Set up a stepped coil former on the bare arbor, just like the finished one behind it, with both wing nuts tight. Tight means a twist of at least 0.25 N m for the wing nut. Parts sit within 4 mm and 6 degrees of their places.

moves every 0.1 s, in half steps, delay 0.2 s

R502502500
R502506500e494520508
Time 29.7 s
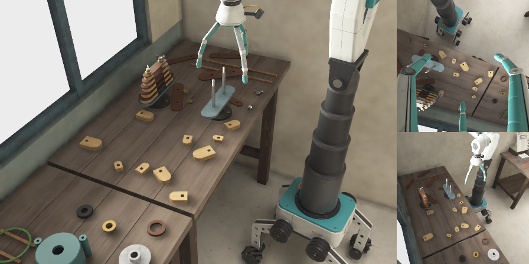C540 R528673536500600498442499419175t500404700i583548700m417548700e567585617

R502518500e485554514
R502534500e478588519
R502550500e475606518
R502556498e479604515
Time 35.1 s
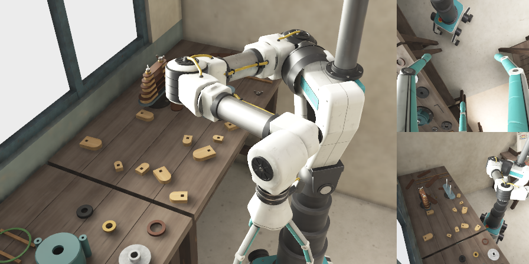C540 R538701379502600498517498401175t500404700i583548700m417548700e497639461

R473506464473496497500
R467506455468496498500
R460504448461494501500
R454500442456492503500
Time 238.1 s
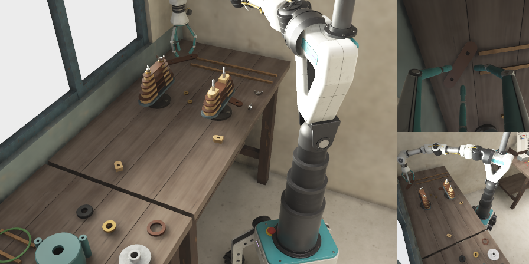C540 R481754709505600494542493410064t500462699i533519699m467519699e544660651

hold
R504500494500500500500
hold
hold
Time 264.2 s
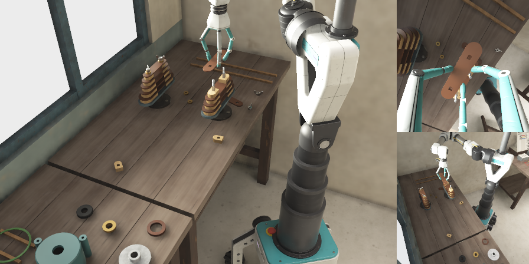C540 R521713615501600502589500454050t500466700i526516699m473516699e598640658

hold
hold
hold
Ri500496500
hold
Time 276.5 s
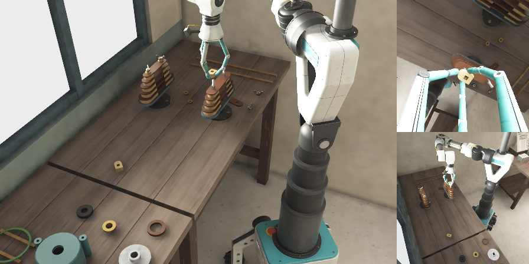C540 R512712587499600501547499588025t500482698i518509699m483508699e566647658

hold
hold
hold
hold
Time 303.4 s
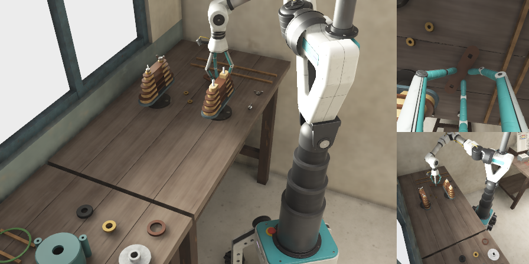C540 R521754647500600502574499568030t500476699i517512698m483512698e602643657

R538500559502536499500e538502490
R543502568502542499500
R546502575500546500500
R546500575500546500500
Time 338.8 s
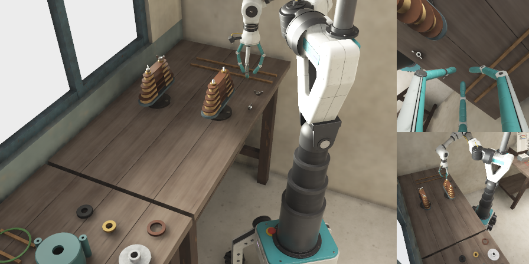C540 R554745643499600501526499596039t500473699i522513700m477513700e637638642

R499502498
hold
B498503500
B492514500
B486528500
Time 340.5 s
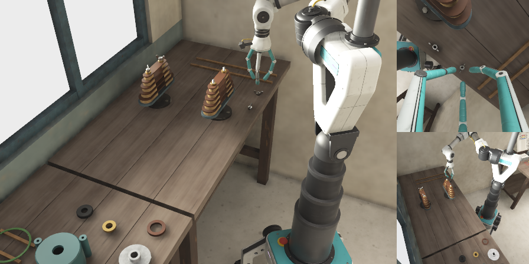C540 R564746631499600501526499596039t500473699i522513700m477513700e647638629

hold
hold
R500508500
R500516500
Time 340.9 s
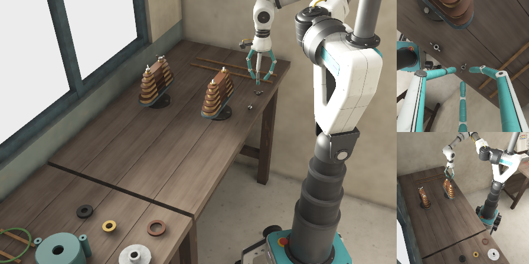C540 R564745630500600501526499596039t500473699i522513700m477513700e647638628

R500534500
R500546500
R500544500
R498532496e493518508
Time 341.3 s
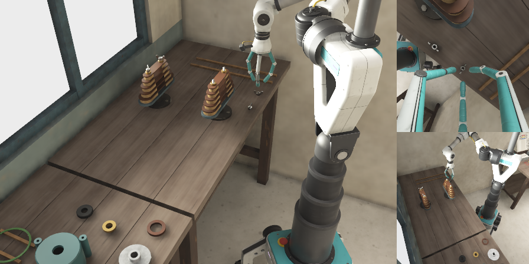C540 R564749630500600501526499596039t500473699i522513700m477513700e646638629

hold
hold
R501502497
hold
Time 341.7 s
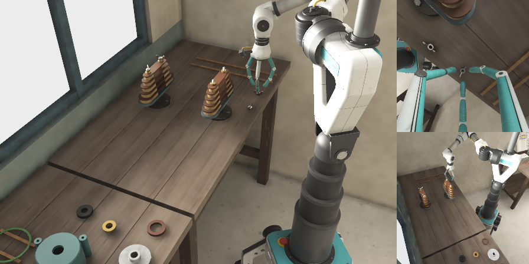C540 R564754630499600501526499596039t500473699i522513700m477513700e644641631

R499502498
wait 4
R500502496
hold
hold
R501500497
hold
hold
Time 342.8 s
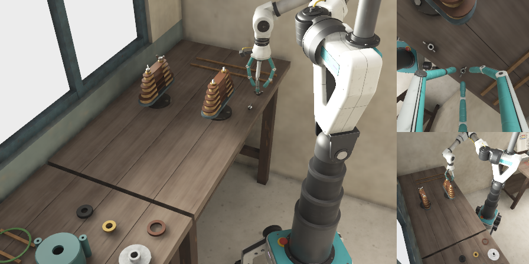C540 R564754630500600501526499596039t500473699i522513700m477513700e644641631

R499516498
R499532498501498502500
R499540498
R499538498
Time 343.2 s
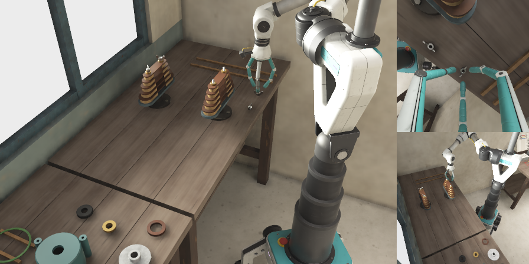C540 R564756630499600501526499596039t500473699i522513700m477513700e644641631

R498528496
R498520496
R499512498e495512503
hold
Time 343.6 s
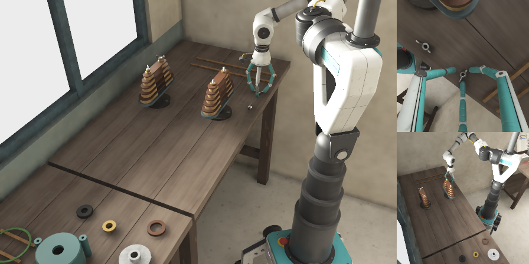C540 R564762630499600502525499597039t500473699i522513700m477513700e642643632

hold
Rt500503500i497499500m502499500
Rt500508500i492496500m507496500
Rt500512500i489494500m510494500
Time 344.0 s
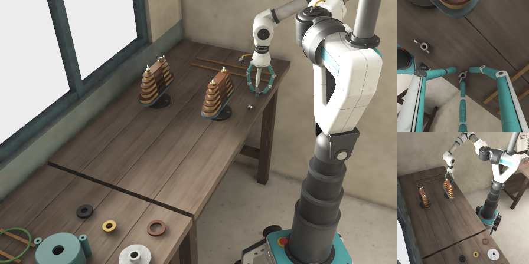C540 R564763630499600502525499597039t500473699i522513700m477513699e642644632

Rt500512500i489494500m510494500
Rt500502499i497498499m503499499
Rt500505498i493496497m507496497
hold
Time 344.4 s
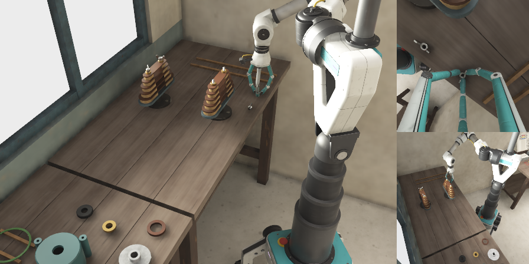C540 R564763630499600502525499597015t500486700i511507700m487507700e642644632

hold
hold
R499492498
R501484497
R501474497
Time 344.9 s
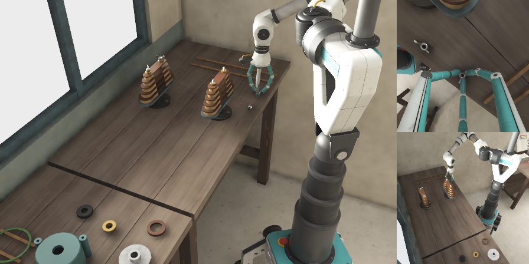C540 R564763630499600502525499597013t500486699i510506699m488507698e642644632

R501468497
R499460498e513488491
R499458498e509490491
R499470498e508494494
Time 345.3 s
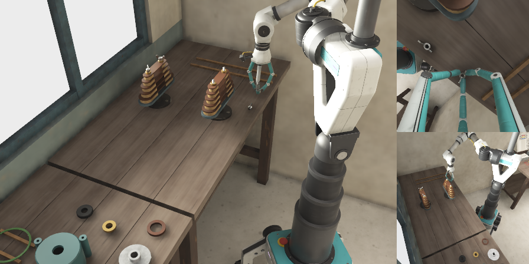C540 R564759630498600502525499597013t500486699i510506699m488507698e643642631

Re504496498
hold
hold
hold
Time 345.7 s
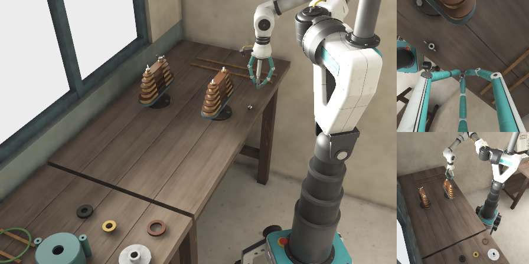C540 R564753630499600502526499597013t500486699i510506699m488507698e646640630

R496492496500496500500
R488478493500486500500
R473448486500466500500e489488505
R457420481502444499500e478484511
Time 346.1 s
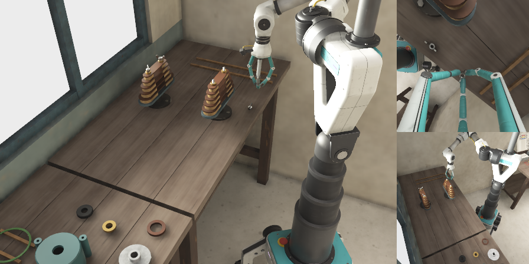C540 R564752630499600502524499597013t500486699i510506699m488507698e645640630

R440398474502424499500e470482517
R430388467501410497500e457484526
R422386465499402498500e446490531
R420390464499400498500e433494535
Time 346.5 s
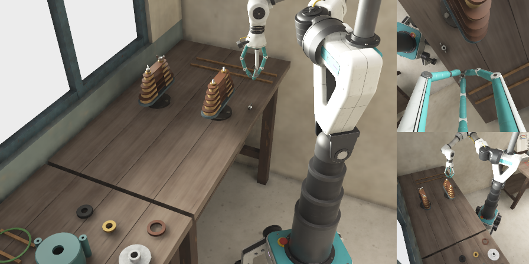C540 R556737627498600502488498599013t500486699i510506699m488507698e643637631

R421398466500398500500e426502536
R421412466500398500500e420510537
R421440466500400500500e411516537
R423468467500402500500e410518534
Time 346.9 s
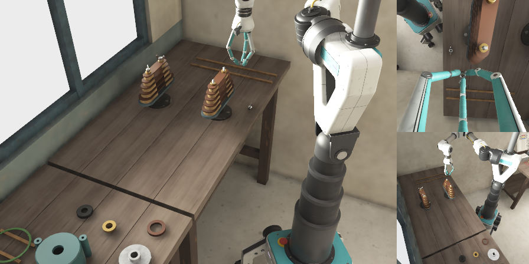C540 R543718620498600501432498573013t500486699i510506699m488507698e632635637

R429488468500410500500e416518528
R439498472500422500500e426516521
R459506480500444500500e451512513
R478512486500468500500
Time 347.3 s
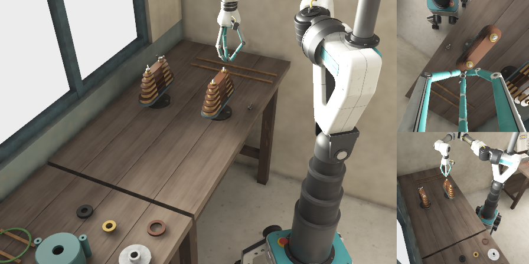C540 R530711614498600499403498523013t500486699i510506699m488507698e616638643

R492512493500486500500
hold
hold
R501500497501500502500
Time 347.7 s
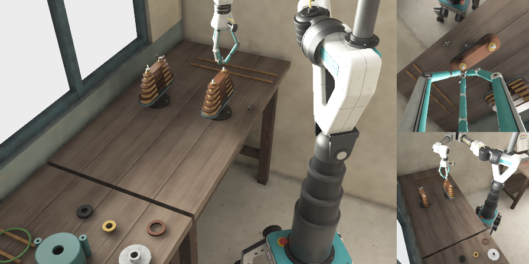C540 R526713612499600499400499502013t500486699i510506699m488507698e608640644

hold
hold
hold
hold
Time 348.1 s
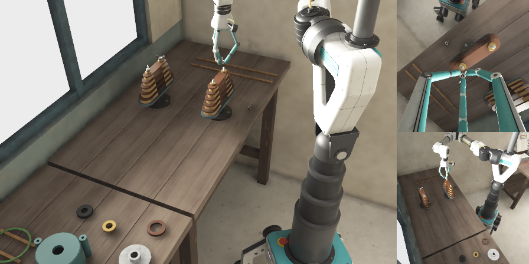C540 R525713612498600499400498502013t500486699i510506699m488507698e608640644

hold
R504502498
hold
R504500498
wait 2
R505504491
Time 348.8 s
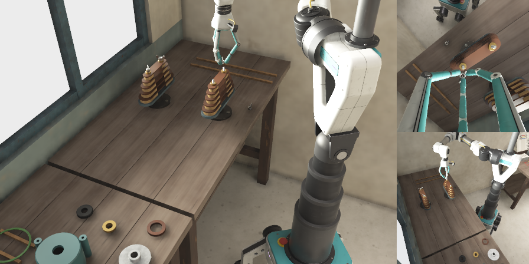C540 R526713612498600499400498502013t500486699i510506699m488507698e609640644

R508506485
R511508481i496497499m505497499
R511508481
hold
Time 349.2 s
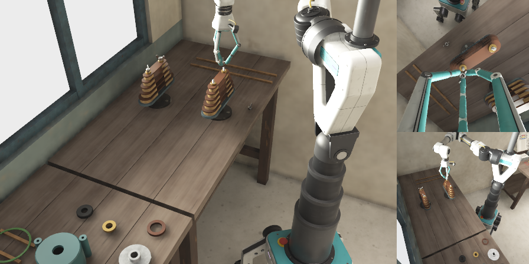C540 R526714611498600499400498502013t500486699i510506699m489507698e609640644

hold
hold
R501500497
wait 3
R501502497
R499502498499500498500
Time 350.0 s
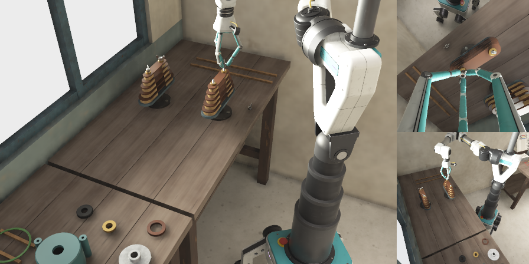C540 R527714609498600499400498502013t500487699i510506699m489507699e609640644

R499506498
R501510497
R501514497
R501512497
R501508497
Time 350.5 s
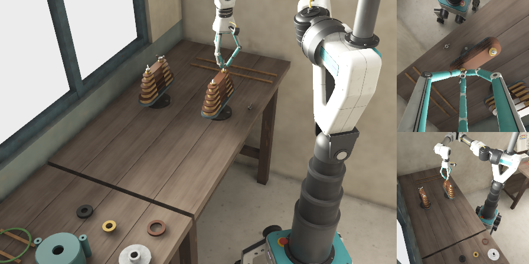C540 R527715609499600498400499502013t500487699i510506699m489507699e609640644

hold
hold
hold
hold
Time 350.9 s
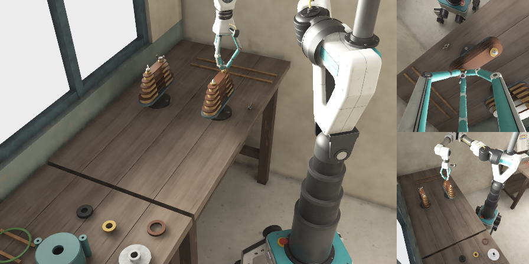C540 R527717609499600498400499502013t500487699i511506699m489507699e608640644

R501506497
R501508497501500502500
R501510497
R503508496500504500500
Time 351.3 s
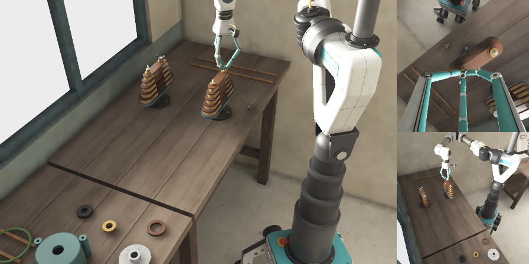C540 R527717609499600498400499502013t500487699i511506699m489507699e608640644

R503506496500520500500
R501502497500542500500i495497498m505495498
R502502499500570500500e502502499
R502502499500594500500
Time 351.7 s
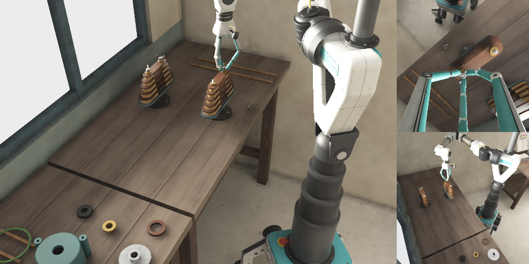C540 R527718609498600499400499509013t500487699i511506699m489508699e608639644

R502502499500608500500t500503499i495500498m502494498
R502502499500610500500i496501499m501494499e504494498
R504502498500602500500
R504502498500586500500t500502499i496500499m501495499
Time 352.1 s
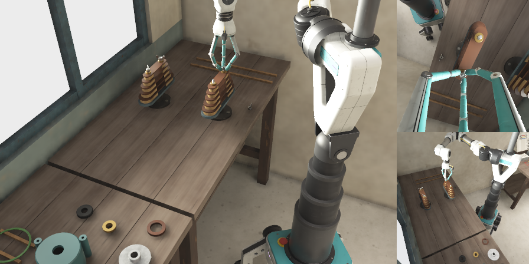C540 R526718609498600500421499562013t500487699i511506699m490508699e608639644

R504502498500556500500t500501500i499500500m501499500
Rt500499500i501500500m499500500
R502502499500508500500m498500500
Rt500498500i501501500m497500500
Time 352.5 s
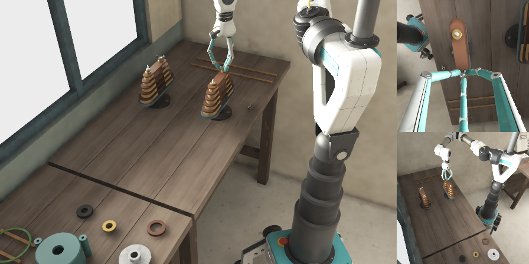C540 R526719610498600500458499591014t500486699i512507699m490509699e609638644

R501500497t500497500i502501500m497501500
Rt500494500i505503500m493502500
Rt500489500i510506500m487505500
Rt500488500i511507500m485506500
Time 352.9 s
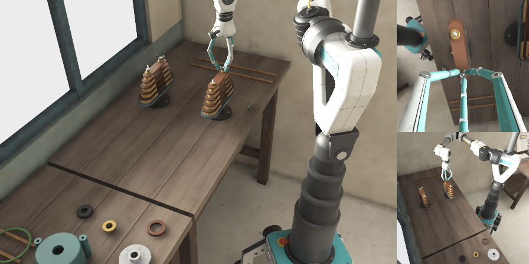C540 R526719610498600500460499592020t500483699i514508699m487511699e609638644

Rt500492501m492503501
hold
hold
hold
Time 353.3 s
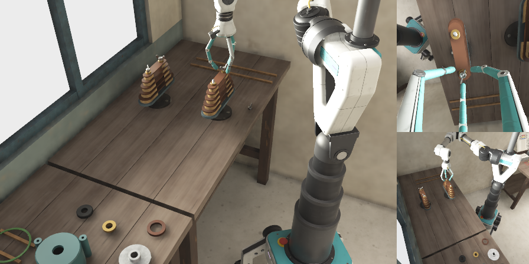C540 R526718610498600500460499592047t500470699i525515699m473516699e609638644

R503494496e504506500
R503488496e504506500
hold
hold
hold
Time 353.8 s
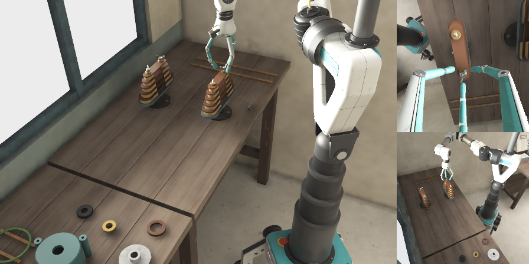C540 R526717609498600500460499591047t500470700i526515699m474515700e609638644

hold
R490500512
R476498523
R468500525
R465502520
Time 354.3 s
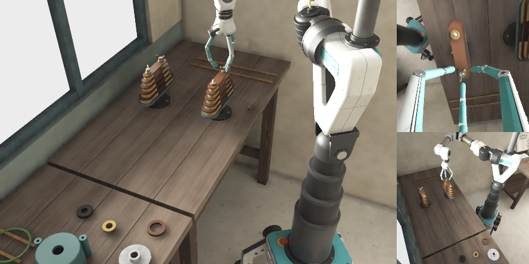C540 R525717611498600500460499592047t500470700i526515699m473515700e609639644

R471502519
R478502527
R491500536
R506500544t500505499
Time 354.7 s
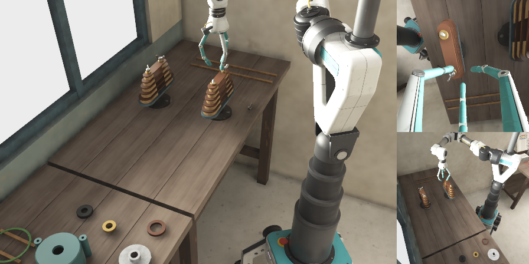C540 R519717615499600500459499591050t500466700i526515699m473515700e604639645

R528498538t500506499
R544498525e551494490
R550500502t500504499
R547502481
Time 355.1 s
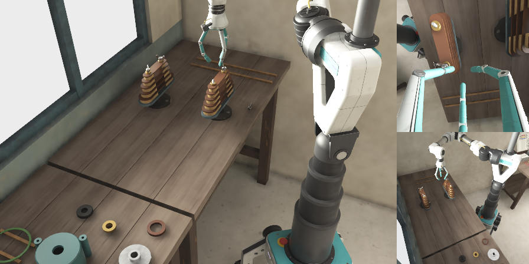C540 R520716621498600500460499592048t500470700i526515699m474515700e606638645

R531502464t500499500
R514502455t500496501
R497502457t500495501
R483502461t500493501
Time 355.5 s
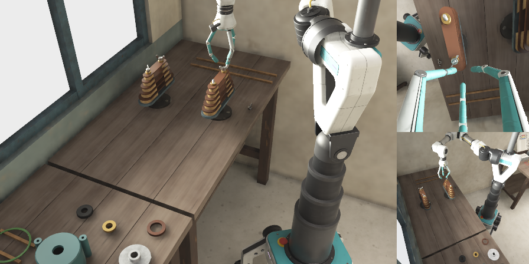C540 R527717619498600501460499592044t500476698i526515699m473515700e614637643

R475502472t500492501
R471502481t500493501
R466500494
R465500506
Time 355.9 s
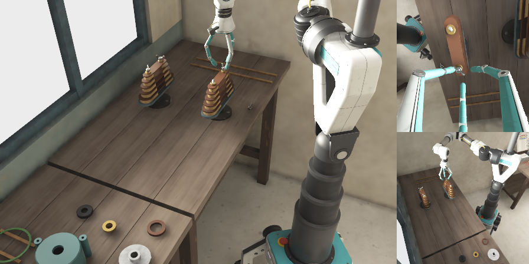C540 R525717613498600501460499591048t500470699i526515699m473515700e609638644

R468500520
R478502531t500503500
R493502539t500505500e511502499
R511502544t500507500e530502497
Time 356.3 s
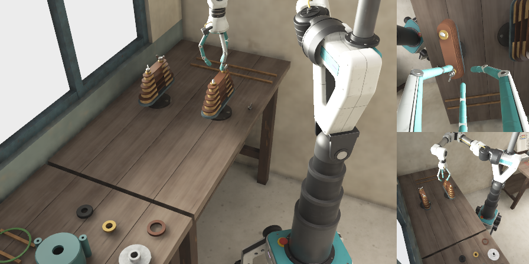C540 R519717615499600500459499591052t500463700i526515699m474515700e604639645

R531502536t500508499
R546502522t500509499
R550502498t500506499
R547500477
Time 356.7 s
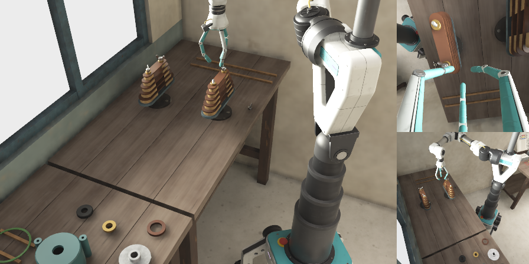C540 R521717621498600500460499592048t500469700i526515699m474515700e607639645

R528500462t500498500
R509500455t500495500
R491500460t500494501
R479500466t500493501
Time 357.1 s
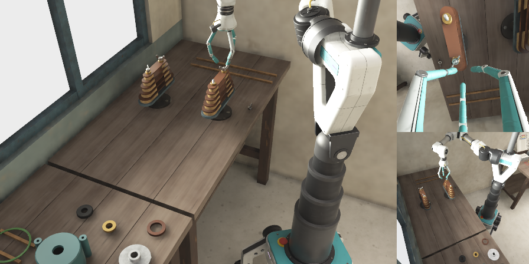C540 R527717619498600501460499592043t500476699i526515699m473515700e614637643

R472502476500500500500t500493501
R468502485t500494501
R465502497t500495501
R464502509t500498500
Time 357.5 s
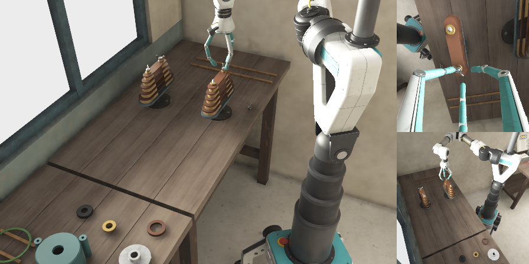C540 R524717613498600501459499591048t500469699i526515699m473515700e609638644

R469502524t500501500
R479500535t500504499e492510502
R495500540t500506499
R514502542t500507499
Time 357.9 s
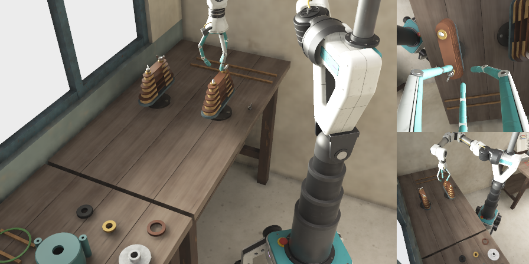C540 R519717615499600500459499591052t500463700i526515699m474515700e603639645

R534502532t500508499
R548502516t500507499
R550502493t500505499
R543502474
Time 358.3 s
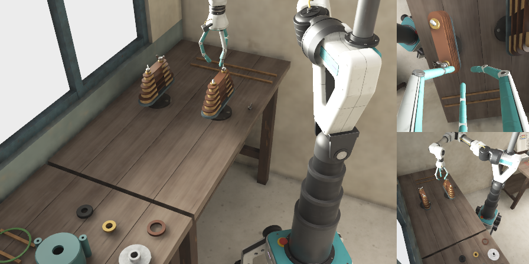C540 R521717622498600500460499592047t500470699i526515699m474515700e607639645

R525500461t500498501
R509500455t500495501
R495500462t500493502
R488500470t500492501
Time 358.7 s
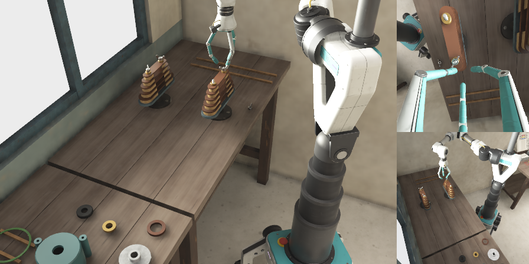C540 R527718619498600501460498592043t500476698i526515699m473515700e614637643

R491500482t500492501
Rt500493501
hold
hold
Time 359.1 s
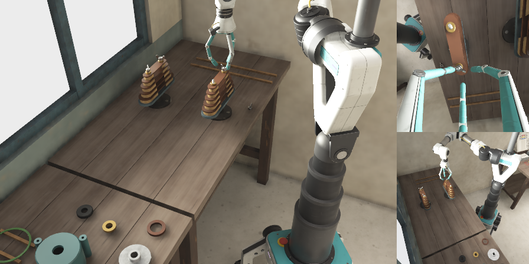C540 R526717614498600501460499591048t500469699i526515699m474515700e611637644

R502502495500528500500e500508500
R504502494500558500500t500499500
R505502493500592500500
R506502495500610500500
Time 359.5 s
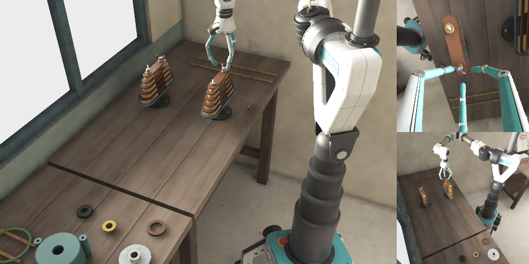C540 R526718614498600501468499595049t500468700i526515699m473515700e610638644

R506500495500622500500e507492496
R504500496500626500500t500499500e510494497
R505500497502628499500t500501500
R506500499503628501500e512490496
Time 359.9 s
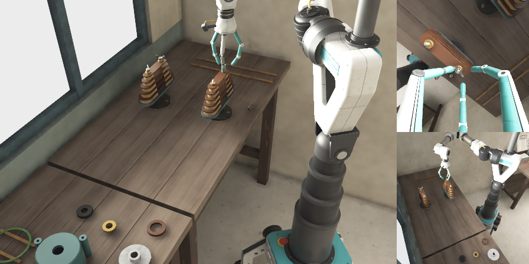C540 R527718614500600501533499594049t500468700i526515699m473515700e611636643

R510502497503626501500
R513502498501626502500
R516502496500628500500e517490494
R518502496500628500500t500502500e517492494
